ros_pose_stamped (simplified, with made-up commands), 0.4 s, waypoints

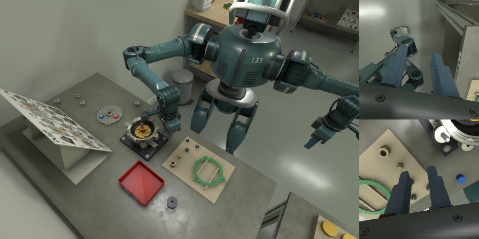R 471 -155 151, 0 0 -100, -58 -81 0, 23. L 262 375 181, -1 0 -100, 91 -41 -1, 32. Base. Camera 859 45 777, -59 -23 -77, -44 90 6
right_pose: {position: {x: 0.4707, y: -0.1550, z: 0.1508}, orientation: {x: 0.952, y: -0.305, z: 0.000, w: 0.002}}
right_gripper: {position: 0.0234}
left_pose: {position: {x: 0.2621, y: 0.3747, z: 0.1810}, orientation: {x: -0.841, y: -0.542, z: 0.004, w: 0.001}}
left_gripper: {position: 0.0324}
base: {forward: 0.0000, left: 0.0000, turn_left: 0.000}

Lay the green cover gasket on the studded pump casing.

right_pose: {position: {x: 0.4710, y: -0.0093, z: 0.0709}, orientation: {x: 0.995, y: -0.103, z: 0.004, w: 0.001}}
left_pose: {position: {x: 0.2621, y: 0.3751, z: 0.1811}, orientation: {x: -0.840, y: -0.542, z: 0.004, w: 0.001}}
base: {forward: 0.0000, left: -0.0002, turn_left: 0.000}
